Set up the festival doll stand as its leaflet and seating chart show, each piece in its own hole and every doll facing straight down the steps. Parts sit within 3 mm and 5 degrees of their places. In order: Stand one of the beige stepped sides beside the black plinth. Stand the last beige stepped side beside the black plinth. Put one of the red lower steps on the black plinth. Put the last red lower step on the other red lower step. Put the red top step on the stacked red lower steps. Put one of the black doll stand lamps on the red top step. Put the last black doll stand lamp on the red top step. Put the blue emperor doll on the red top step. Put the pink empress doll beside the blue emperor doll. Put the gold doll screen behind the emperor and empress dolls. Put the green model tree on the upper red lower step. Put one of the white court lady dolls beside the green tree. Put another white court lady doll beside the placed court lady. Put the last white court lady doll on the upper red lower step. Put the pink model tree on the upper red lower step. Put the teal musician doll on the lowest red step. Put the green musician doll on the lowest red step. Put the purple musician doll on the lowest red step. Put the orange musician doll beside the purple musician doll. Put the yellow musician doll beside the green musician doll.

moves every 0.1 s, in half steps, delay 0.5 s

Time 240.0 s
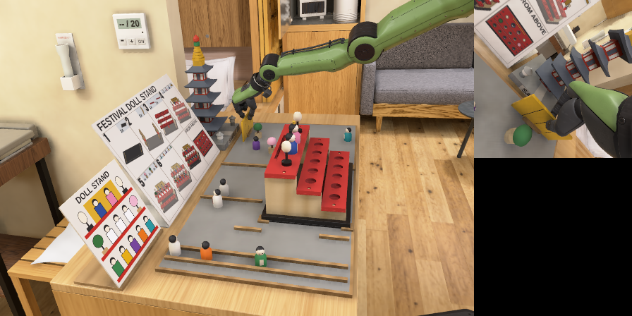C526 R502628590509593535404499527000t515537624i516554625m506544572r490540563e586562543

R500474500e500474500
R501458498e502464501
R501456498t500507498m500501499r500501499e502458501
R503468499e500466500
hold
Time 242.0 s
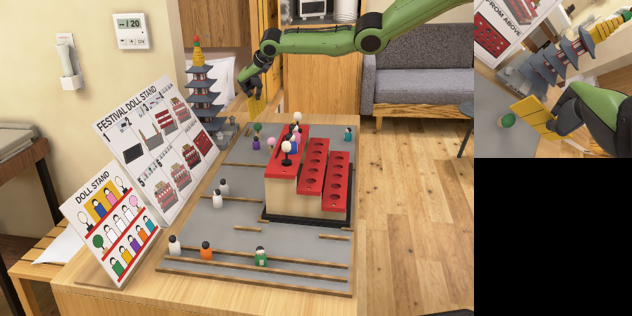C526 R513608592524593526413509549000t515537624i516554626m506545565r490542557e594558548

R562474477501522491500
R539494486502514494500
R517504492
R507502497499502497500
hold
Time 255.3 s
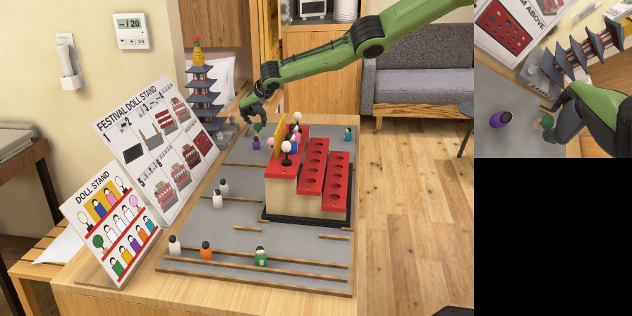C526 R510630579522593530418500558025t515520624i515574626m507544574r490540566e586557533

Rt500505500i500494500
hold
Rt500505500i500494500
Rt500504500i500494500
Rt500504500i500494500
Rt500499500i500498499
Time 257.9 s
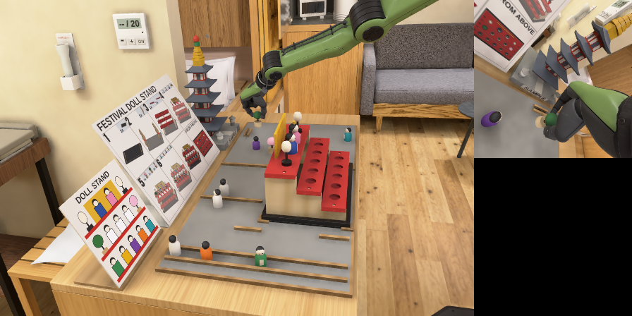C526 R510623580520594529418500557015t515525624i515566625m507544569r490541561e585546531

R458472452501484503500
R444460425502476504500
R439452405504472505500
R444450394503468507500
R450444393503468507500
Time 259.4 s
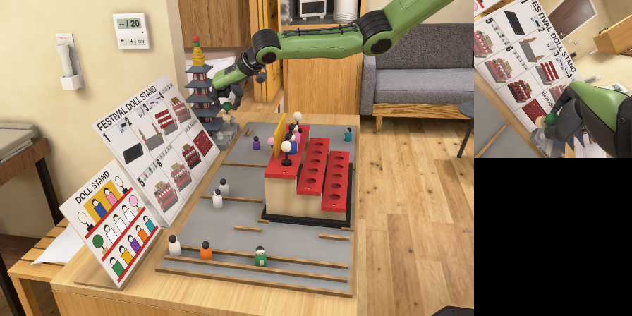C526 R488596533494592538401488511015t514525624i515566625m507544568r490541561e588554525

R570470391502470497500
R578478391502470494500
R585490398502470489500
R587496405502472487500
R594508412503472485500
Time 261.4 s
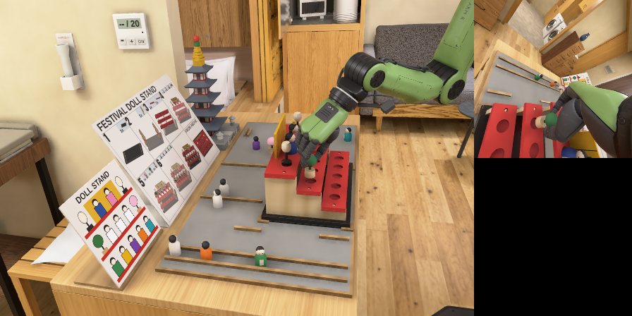C526 R536608461477593527423500436015t515525624i515566625m507544568r490541561e623581504

hold
R503508499503494502500
R503514499505490503500
R504514501
hold
R501500498
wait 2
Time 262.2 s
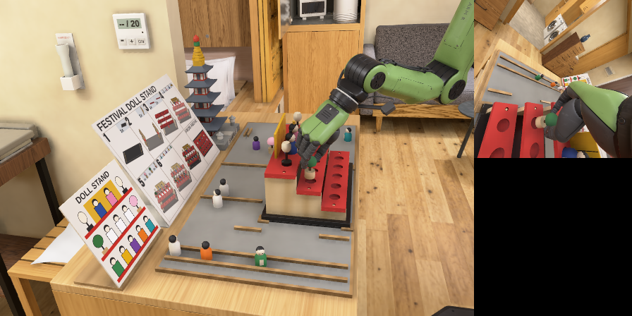C526 R536609461475593528425500434015t515525624i515566625m507544568r490541561e624581504

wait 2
R500502500
hold
R500506500
R500508500
R500508500
R501506498
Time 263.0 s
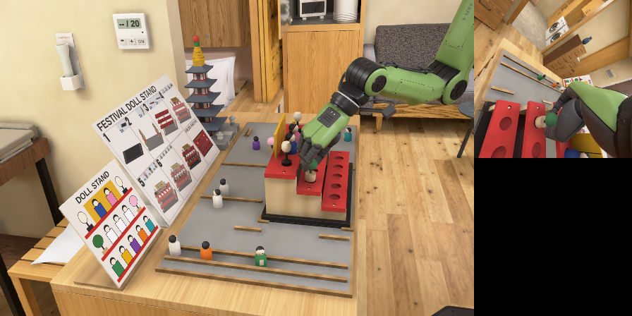C526 R537610461474592528426500433015t515525624i515566625m507544568r490541561e625582504

R501504498
hold
hold
R500500500
hold
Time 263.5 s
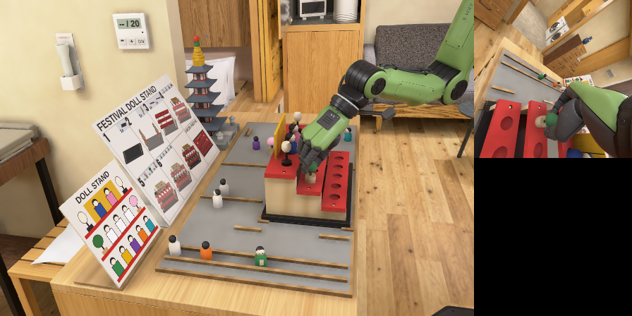C526 R536612461475592528426500433015t515525624i515566625m507544568r490541561e625582504

hold
R500502500t500502500i500498500
R500506500t500501500i500499500
Rt500498500i500501500
R501500498t500497500i500503500
R502492497t500496500i500504500
R503484495500500500500t500498500i500504500m500500501r500500501
R508468491498500499500i500503500m500500502r500499503
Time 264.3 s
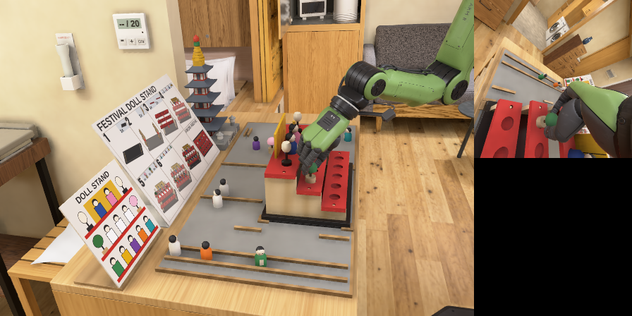C526 R536613461474593528426500433016t514525624i515566625m507544568r490541561e625582504

R511460488t501500500r500499504
R508470491m499500502
R503488495m499500502r500500502
Rm500500502
Rm500500502r500500501
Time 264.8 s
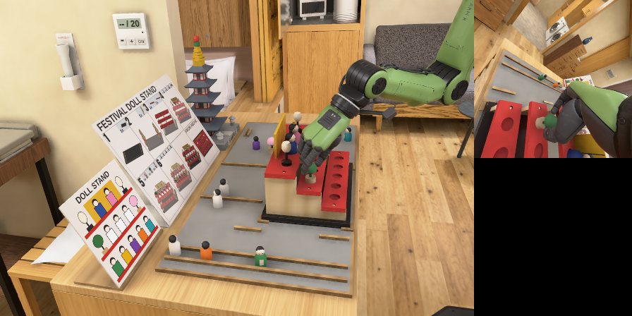C526 R537610460475593528426500433021t514522624i515571625m507544569r490541562e625582503

Rm500500502
Rm500500502
hold
Rm500500501
B500500501
B500500505
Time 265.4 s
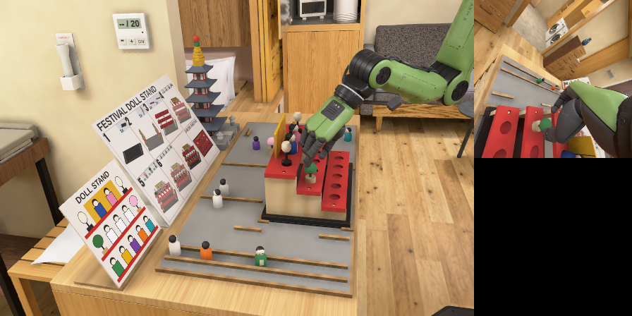C526 R538606459475593527426500432022t515521624i515572625m506544572r490540566e625582502

B500500510
B500500511
B502500509
B506500514
B513500527
B521501542
R495502494 B528501554
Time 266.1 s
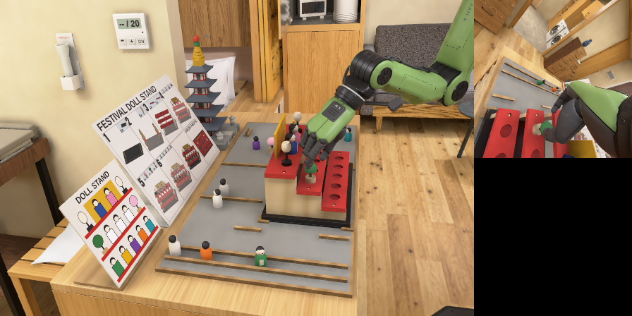C526 R539606456475593527428500431022t515521624i515572625m506544574r490540566e624582501

R496502492501500498500 B533502563
B535502570
R502500497 B537502575
B538502575
B538502575
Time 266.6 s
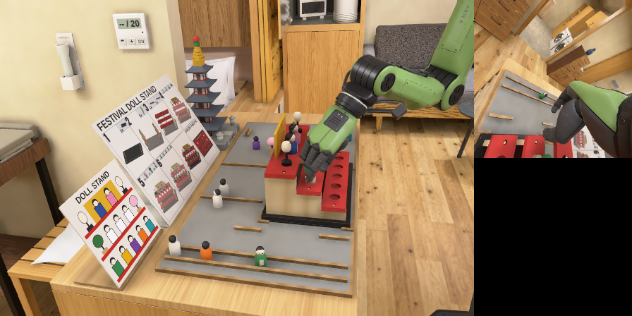C526 R536605439472593524435500424022t515521624i515572625m506544574r490540566e618582494

B535502571
B531502563
B525501552
B519501538
R503496507 B512501524
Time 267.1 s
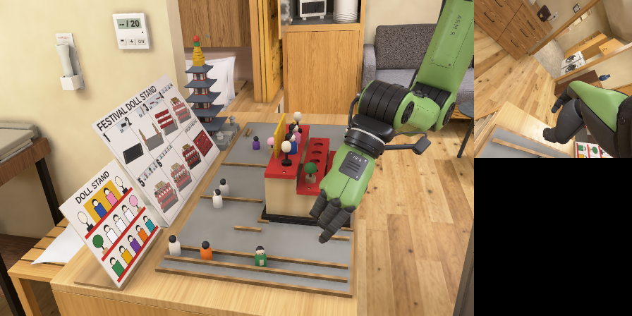C526 R534606385467593515459500409022t515521624i515572625m506544574r490540566e596582458

hold
R499500504
R499500504
hold
hold
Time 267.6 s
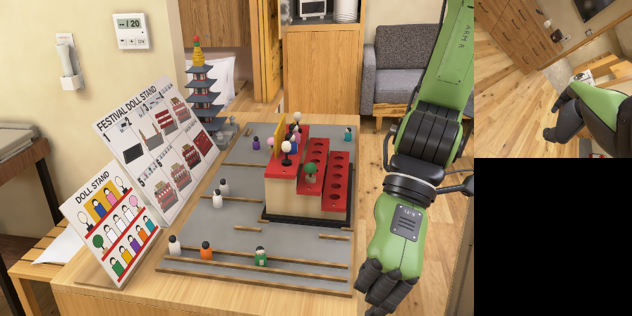C526 R541606353465593510475501403022t515521624i515572625m506544574r490540566e590582436

hold
hold
hold
R498500503500502500500i500499500 B500500500
R483504508504508498500t500501500
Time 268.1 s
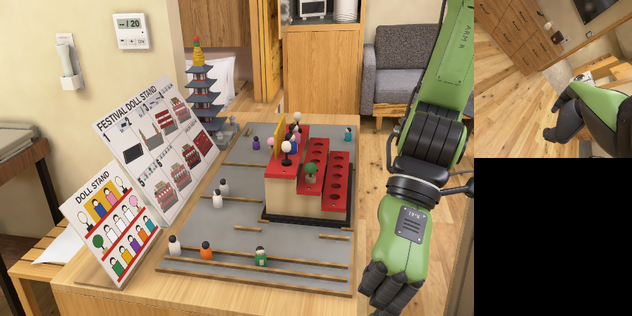C526 R540606353465593510475500403022t515521624i515572625m506544574r490540566e589582436

R464510517509516494500
R435526535516530491500
R413540552520540489500
R401544566520548489500
R400538572518550491500
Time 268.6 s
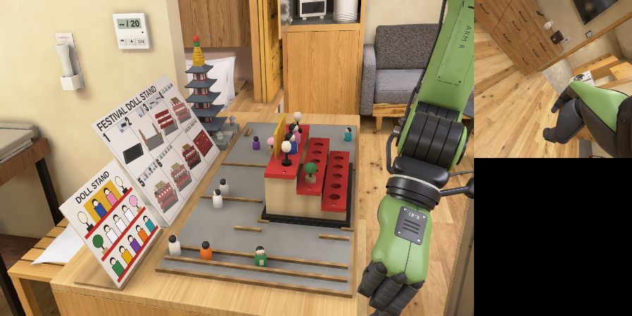C526 R540606354465593510474501403022t515521624i515572625m506544574r490540566e589582436

R400530579519552494500
R401522585517554497500
R402512590516554499500
R405504595514554500500
R412498597512556504500
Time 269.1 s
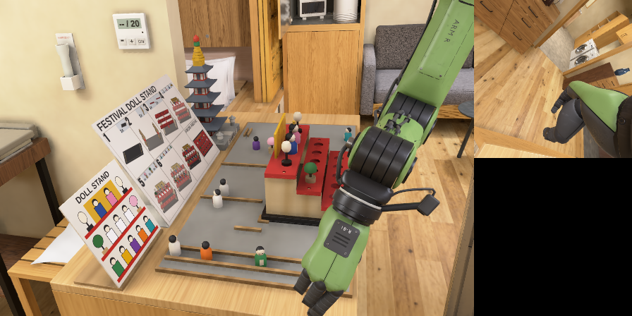C526 R521614366480592533446517418021t515522624i515572626m506544574r490540566e577577435

R420492598509556504500
R427484603511558505500
R434476607510558507500
R440470609510558510500
R443466614510558510500
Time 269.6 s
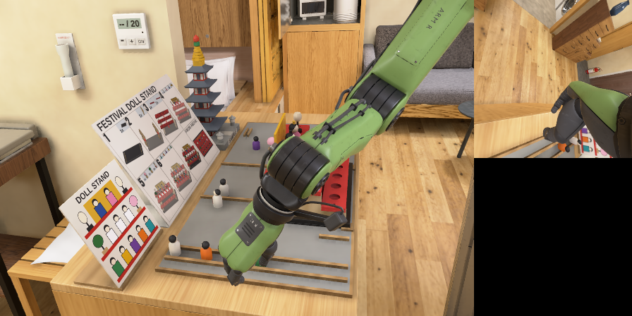C526 R495619392506586550413529461021t515522624i515572626m506544574r490540566e559566436

R451462617510560510500
R458458617510560510500
R468460617511558512500
R477462618511558512500
R486458619511558512500
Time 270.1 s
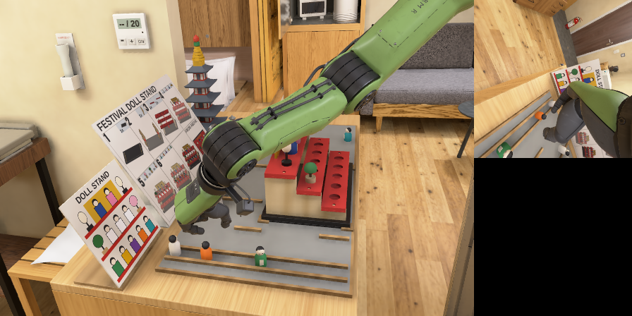C526 R479613419528583548404525513021t515522624i515572626m506544574r490540566e547555438

R491454615511558512500
R500452609511556512500
R507454599509554511500
R513462584509546508500
R514474565507534507500
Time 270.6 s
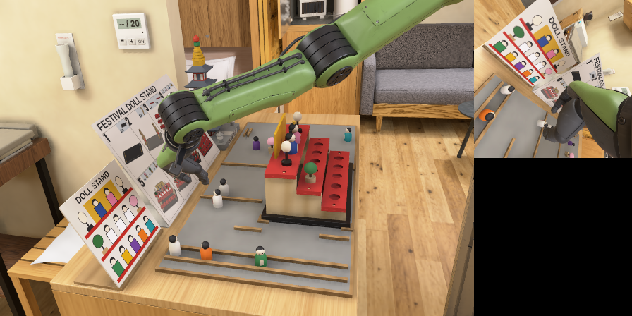C526 R472603449543583536423513562021t515522624i515572626m506544574r490540566e538543443

R509486536505518503500
hold
hold
hold
hold
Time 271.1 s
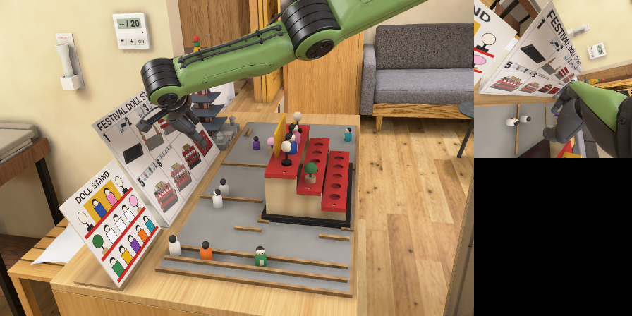C526 R473593472548585522456501590021t515522624i515572626m506544574r490540566e533532447

hold
R500506500e500506500
R500518500e500518500
R500532500e500532500
R500544500e500542500
R500554500e501548498
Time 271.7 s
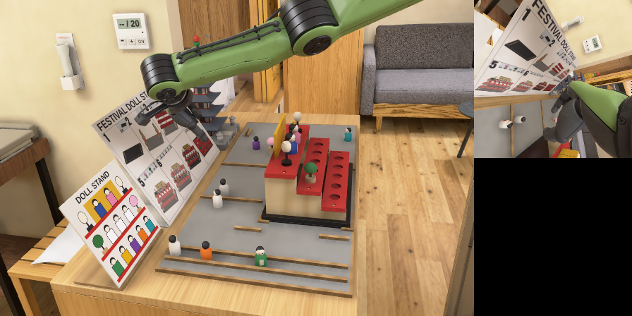C526 R474592474549585522458500591021t515522624i515572626m506544574r490540566e533532448

R500556500e501550498
R500552500e501548498
R498550499e500548500
R498546499e500546500
R498546499e500546500
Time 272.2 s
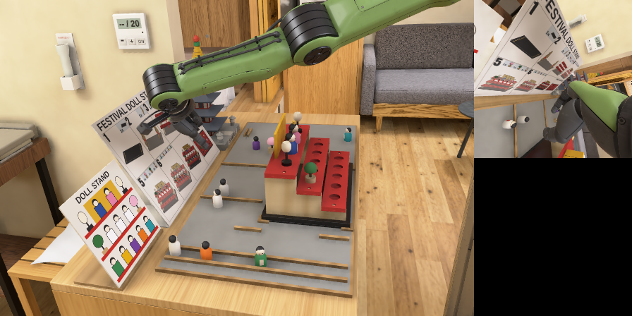C526 R474598474549585522458500591021t515522624i515572626m506544574r490540566e533538448

R498548499e500546500
R500548500e500548500
R500546500e500546500
R500546500e500546500
R498546499e500546500
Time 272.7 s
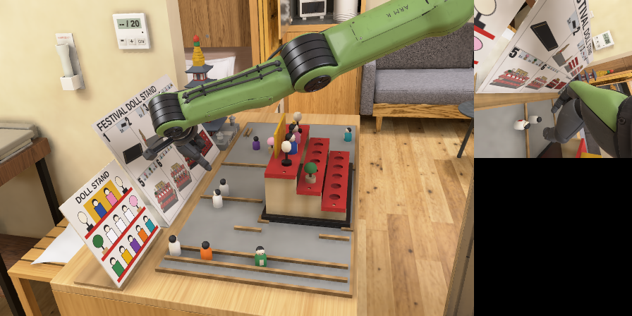C526 R474613474548585522458500591021t515522624i515572626m506544574r490540566e533553448

R498542499e500546500
R500532500e499540502
R500516500e499524502
hold
hold
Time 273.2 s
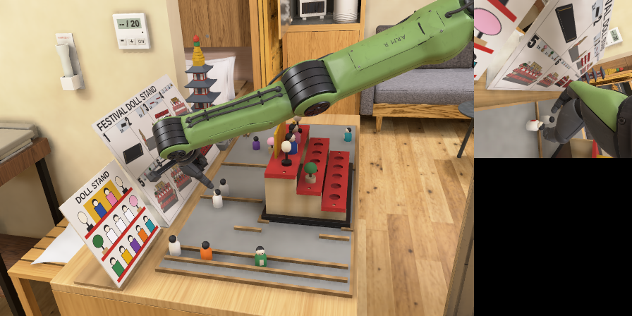C526 R474626474548585522458500591021t515522624i515572626m506544574r490540566e533566448

hold
hold
hold
R508508506501502498500
R515516510503502495500
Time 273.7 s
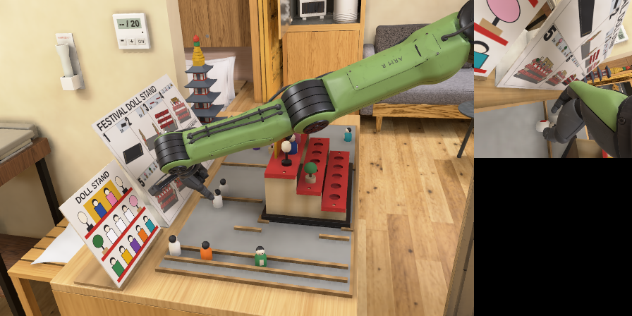C526 R474631474549585522458500591021t515522624i515572626m506544574r490540566e533571448

R521526512505502493500
R522532510502500494500
R519528508502500494500
R511518505
R506508502
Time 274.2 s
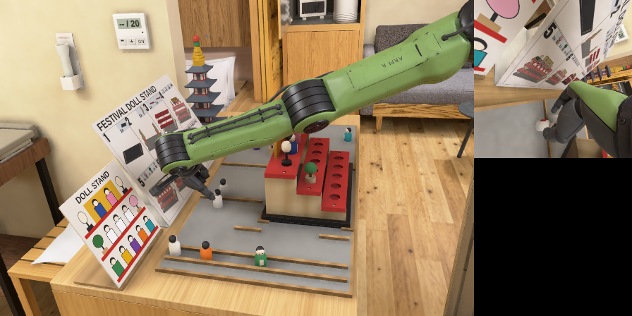C526 R475632475550584522459500591021t515522624i515572626m506544574r490540566e533571448

hold
hold
hold
Rt500504500i500495500
hold
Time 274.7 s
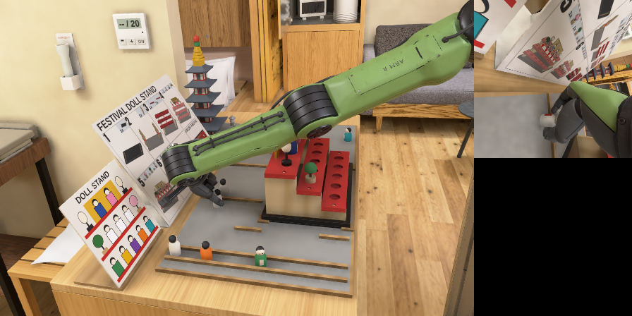C526 R479638477553581524459500591021t515522624i515572626m506544574r490540566e534574447

Rt500504500i500494500
Rt500503500i500494500
Rt500503500i500494500
Rt500503500i501494500
Rt500501500i501497499
Rt500504499i501495498m500500498r500500498
Rm500500497r500500497
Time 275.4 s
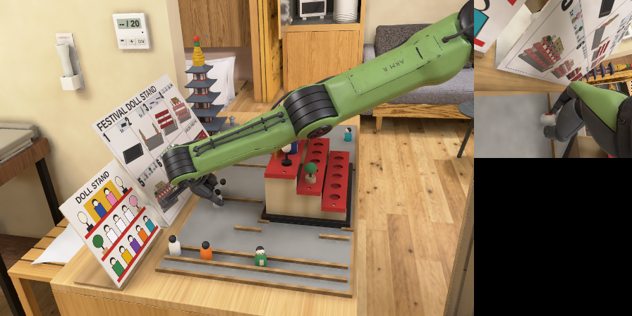C526 R479638477553581524459500591014t515526624i515566626m506544574r490540566e534574447

Rt500507499i500495499m500500497
Rt500506499m500500497r500500497
Rm500500497r500501498
hold
R500496500
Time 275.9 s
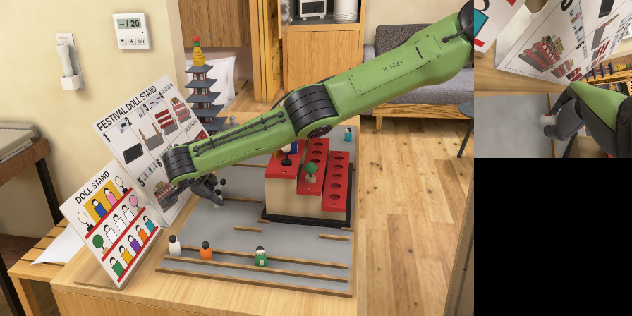C526 R479638477553581524459500591012t515527624i516562625m506544574r490540565e534574447

R500488500e500488500
R502476501e500474500
R502462501e500462500
R503452499e500458500
R501442498e499452502
